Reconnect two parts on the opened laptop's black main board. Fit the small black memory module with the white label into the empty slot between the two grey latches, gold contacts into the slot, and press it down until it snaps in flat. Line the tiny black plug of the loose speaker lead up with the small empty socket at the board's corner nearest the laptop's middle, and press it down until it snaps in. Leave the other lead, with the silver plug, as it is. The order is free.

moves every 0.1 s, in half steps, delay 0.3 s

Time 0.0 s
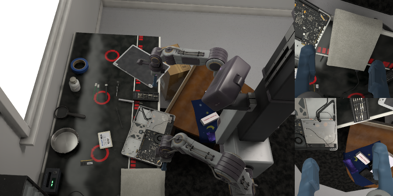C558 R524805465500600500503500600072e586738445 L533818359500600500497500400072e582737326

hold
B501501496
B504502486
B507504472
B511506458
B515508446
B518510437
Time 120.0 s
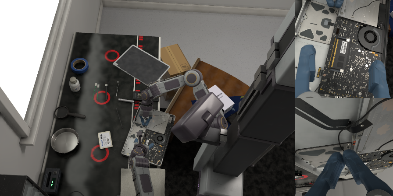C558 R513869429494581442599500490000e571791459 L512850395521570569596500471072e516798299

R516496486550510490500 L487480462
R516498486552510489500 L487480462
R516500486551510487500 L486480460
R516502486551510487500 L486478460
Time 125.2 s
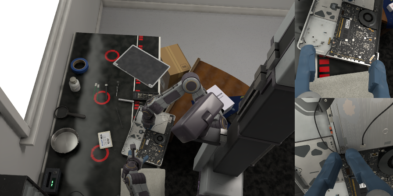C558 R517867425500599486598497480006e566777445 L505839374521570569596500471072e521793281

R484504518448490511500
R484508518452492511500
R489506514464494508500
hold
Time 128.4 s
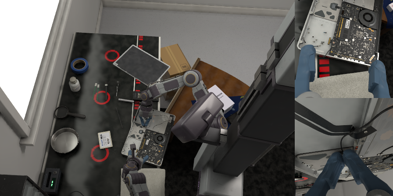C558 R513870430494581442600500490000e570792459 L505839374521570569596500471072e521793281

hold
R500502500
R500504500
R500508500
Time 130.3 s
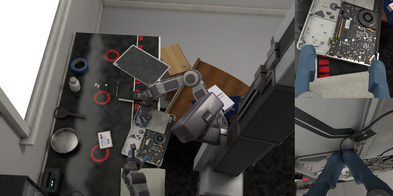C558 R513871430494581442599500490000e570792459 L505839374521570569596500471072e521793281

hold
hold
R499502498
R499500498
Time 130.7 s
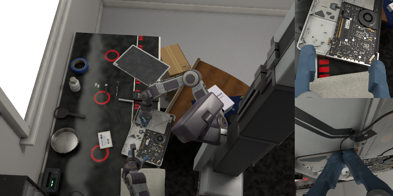C558 R513871430494581442599500490000e570792459 L505839374521570569596500471072e521793281

R500494496
R500490496
R501486497
R502486499
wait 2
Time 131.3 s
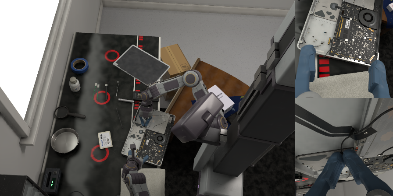C558 R513870429494581442599500490000e571791459 L504839373521570569596500471072e521793281

hold
hold
hold
hold
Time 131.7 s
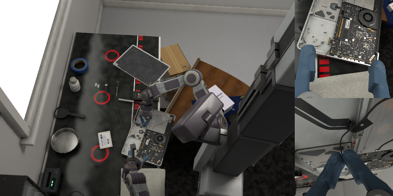C558 R513869429494581442599500490000e571791459 L505839374521570569596500471072e521793281

hold
R500498500
R501494497
R500488496500498500500
R504482494
R504480494
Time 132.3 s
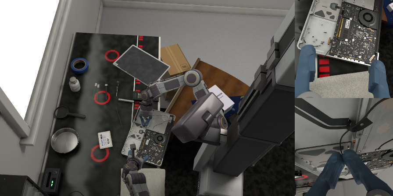C558 R513868429494581442599500490000e571791459 L505839374521570569596500471072e521793281

hold
hold
R501496497
hold
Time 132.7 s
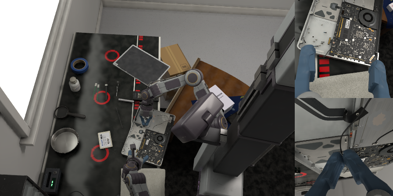C558 R513866428494581442600500490000e572789458 L505839374521570569596500471072e521793281

hold
hold
hold
R503494497
R506486493500502500500
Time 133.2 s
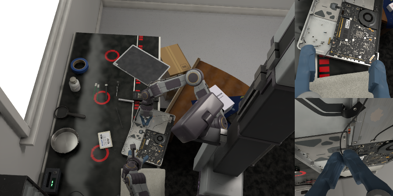C558 R513865428494581442600500490000e573789458 L505839374521570569596500471072e521793281

R510480489
R512478488
R512480488
R510480489
R507486492
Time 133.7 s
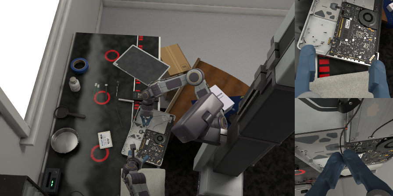C558 R514863427494581442599500490000e575788459 L505839374521570569596500471072e521793281

hold
hold
hold
hold
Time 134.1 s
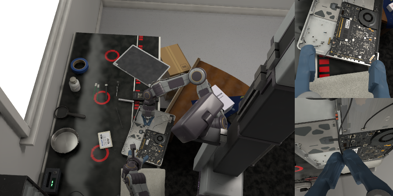C558 R516860425494581442599500489000e576786459 L505839374521570569596500471072e521793281

R499496498
R499492498500498500500
hold
hold
hold
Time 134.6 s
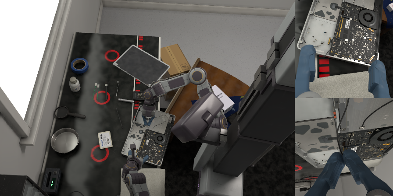C558 R516860425494581442599500490000e577786459 L505839374521570569596500471072e521793281

hold
hold
R502498499
R503496501
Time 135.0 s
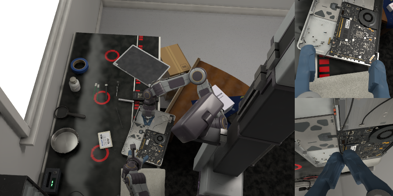C558 R516859425494581442600500490000e576786458 L505839374521570569596500471072e521793281

hold
hold
R500500500
hold
hold
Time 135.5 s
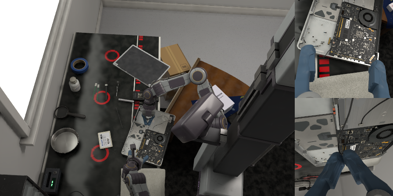C558 R516858425494581442600500490000e577786459 L505839374521570569596500471072e521793281

hold
hold
R498504501509488505514
R498510501517476508509
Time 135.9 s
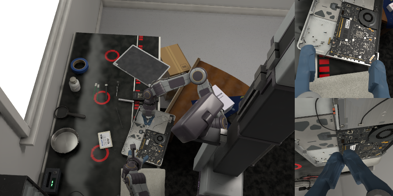C558 R516859425494581442600500490000e577786458 L505839374521570569596500471072e521793281

R496512502525464511500
R496514502527460512500
R495514502530458513500
R495516502530458513500
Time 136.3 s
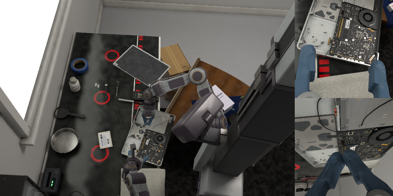C558 R516859425496584446600503497003e574783456 L505839374521570569596500471072e521793281

R494514501530458513500
R495514502528458514500
R495514502528458514500
R495514502528458514500
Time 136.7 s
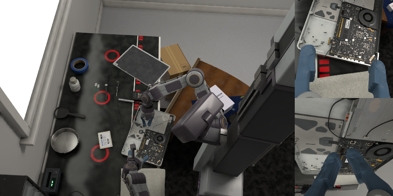C558 R515862426501591459598508520008e569779449 L505839374521570569596500471072e521793281

R495514502531458515500
R492514502531460515500
R492514502531460515500
R492514502528458514500
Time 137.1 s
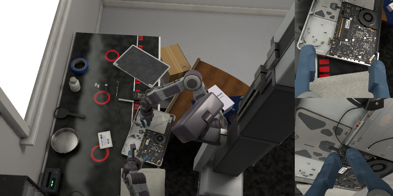C558 R514864426502596474590510543008e566775442 L505839374521570569596500471072e521793281

R493512503528458514500
R493512503528458514500
R493512503528460514500
R494512501528460514500
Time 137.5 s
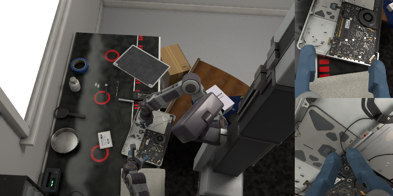C558 R513866426498599490577508563008e563772434 L505839374521570569596500471072e521793281

R494508501522472510500
hold
R498502501505492502500
hold
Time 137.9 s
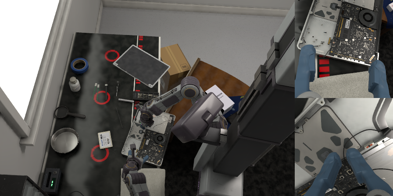C558 R512868426492600503561502579008e561771428 L505839374521570569596500471072e521793281

hold
hold
R501506497
R501510497500502500500
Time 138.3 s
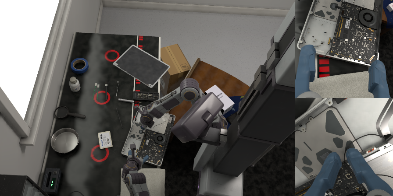C558 R512868427490599507557500582008e561770427 L505839374521570569596500471072e521793281

R501514497
R499514498
R499514498
R500512500
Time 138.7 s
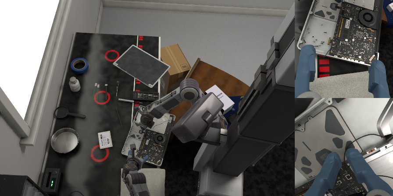C558 R512870426490599507557500582008e560771427 L505839374521570569596500471072e521793281

hold
hold
R502504499500500500492
hold
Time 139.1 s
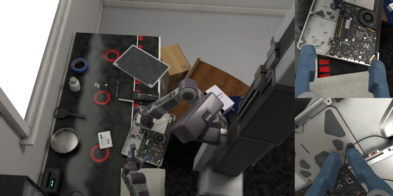C558 R512871426490599507557500582008e559772427 L504839374521570569596500471072e521793281

R502504499
hold
hold
hold
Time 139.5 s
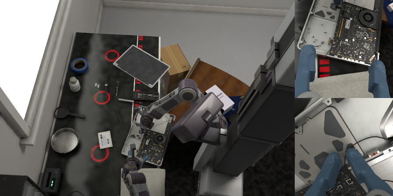C558 R512872426490599507557500582002e559772427 L504839374521570569596500471072e521793281

hold
hold
hold
hold
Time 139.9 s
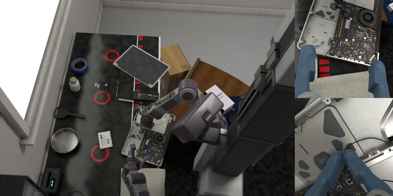C558 R512872426490599507557500582000e559772427 L504839374521570569596500471072e521793281

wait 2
R500498500
R502492499
R503486497
R505480496
R507478492
R509478491
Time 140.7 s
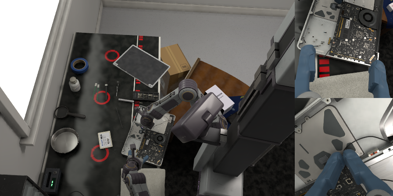C558 R512871426490599507557500582000e560771427 L504839374521570569596500471072e521793281

R511480491
R511482491
R513486490
R511488491
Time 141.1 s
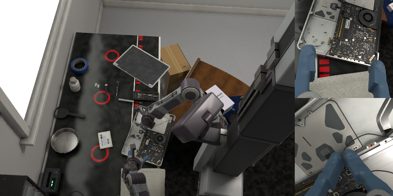C558 R513868425490599507557500582000e561770426 L504839374521570569596500471072e521793281

hold
R505496496
hold
hold
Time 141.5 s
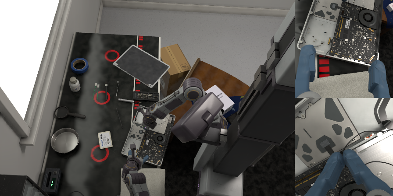C558 R515865423490599507557500582000e564767426 L505839374521570569596500471072e521793281

hold
R504496498
R507492497
R508490494
R508492494
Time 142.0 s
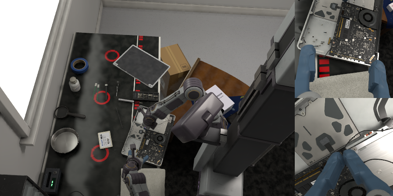C558 R515865423490599507557500582000e564767426 L505839374521570569596500471072e521793281

R506494495499498498500
hold
R502498499
R500500500500500500500
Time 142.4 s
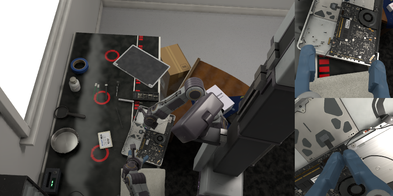C558 R516864422490599507557500582000e566766425 L505839374521570569596500471072e521793281

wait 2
R500498500
hold
R500496500
hold
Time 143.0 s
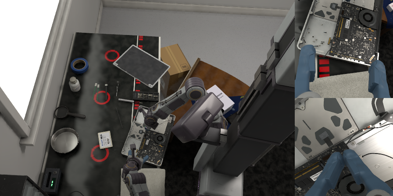C558 R517864422490599507557500582000e566766425 L505839374521570569596500471072e521793281

hold
hold
hold
hold
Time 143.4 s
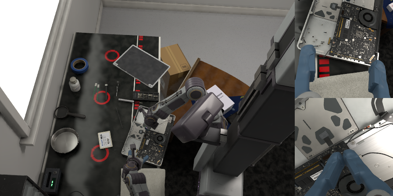C558 R517863422491599507557500582000e566766425 L505839374521570569596500471072e521793281

R500498500
hold
hold
R500498500
hold
R498496501
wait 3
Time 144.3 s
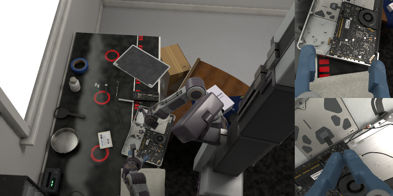C558 R517863422491599507557500582000e566766425 L505839374521570569596500471072e521793281

hold
R498504501
R497508503
R492512506
R487516510
R484518514
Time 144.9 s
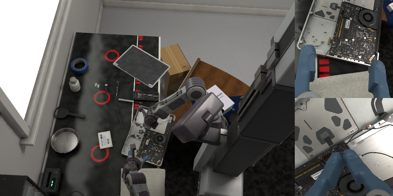C558 R517863422490599507557500582000e566766425 L505839373521570569596500471072e521793281

R482522515
R482524515
R484526514
R487524510
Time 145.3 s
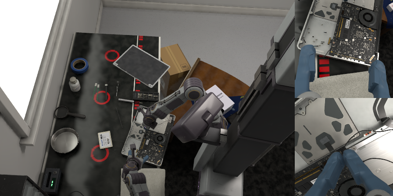C558 R515865424491599507557500582000e563768426 L505839374521570569596500471072e521793281

R491520509500500500514
R495512504500500500509
hold
hold
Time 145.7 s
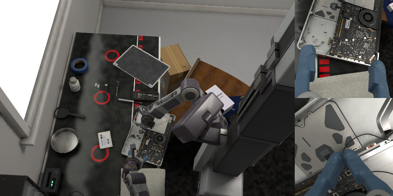C558 R513869426491599507557500582000e561770426 L504839374521570569596500471072e521793281

hold
hold
hold
hold
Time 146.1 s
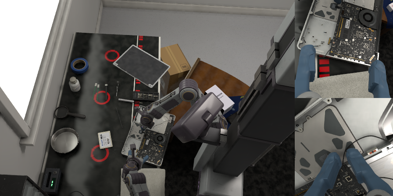C558 R512870426491599507557500582008e560771427 L505839374521570569596500471072e521793281

hold
hold
hold
R500502500
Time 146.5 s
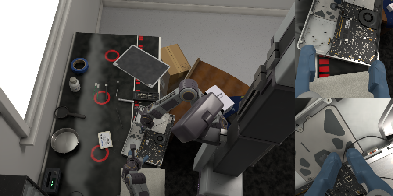C558 R512870426491599507557500582008e560771427 L505839374521570569596500471072e521793281

hold
hold
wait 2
R500486500
R500470500500500500540
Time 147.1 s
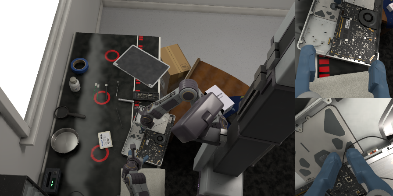C558 R512871426491599507557500582008e560771427 L505839374521570569596500471072e521793281

R500454500500500500540
R501446502500500500540
R502440504494500492540
R505436506488500483540
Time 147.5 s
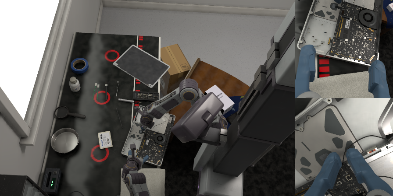C558 R512869426491599507557500582008e560771427 L504839373521570569596500471072e521793281

R506432508481500473540
R507432510478500471533
R505450506482500475500
hold
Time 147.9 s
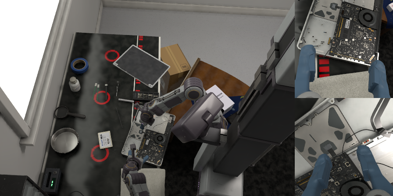C558 R512859427495600503557500582044e566767427 L505839373521570569596500471072e521793281

hold
hold
hold
R501500502
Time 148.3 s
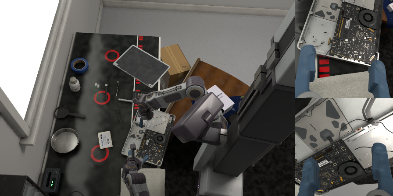C558 R513851428507600495557501582072e566767427 L504839374521570569596500471072e521793281

hold
hold
hold
hold
hold
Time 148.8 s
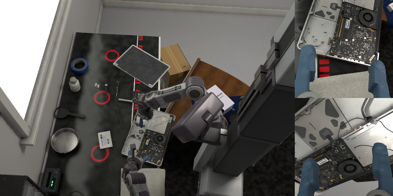C558 R513851428508600494557500582072e566767427 L505839374521570569596500471072e521793281

hold
hold
hold
hold
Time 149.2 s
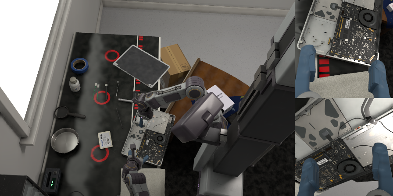C558 R513851428508600494557500582072e566767427 L505839374521570569596500471072e521793281

hold
hold
hold
hold
hold
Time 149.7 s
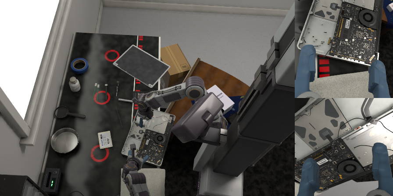C558 R513851428508600494557500582072e566767427 L505839374521570569596500471072e521793281

hold
hold
hold
hold
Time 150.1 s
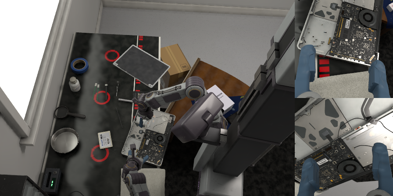C558 R513851428508600494557500582072e566767427 L505839374521570569596500471072e521793281

done
